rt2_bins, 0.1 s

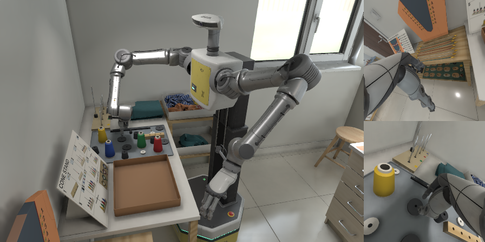R 531 -262 64, 10 -2 -99, -21 -98 0, 12, tips 15 30 134, 17 71 136, 6 46 80, -11 43 71. L 378 619 213, 0 0 -100, -92 -40 0, 104, tips 9 10 133, 25 -112 135, 6 -113 135, -11 -113 131. Base. Camera 784 1188 948, -37 -79 -49, -91 42 2

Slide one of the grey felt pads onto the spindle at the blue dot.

0 129 128 125 128 128 128 219 128 125 128 128 131 128 128 128 128 128 128 128 128 128 128 128 128 128 0 128 128 128 128 128 128 128 128 128 128 128 128 128 128 128
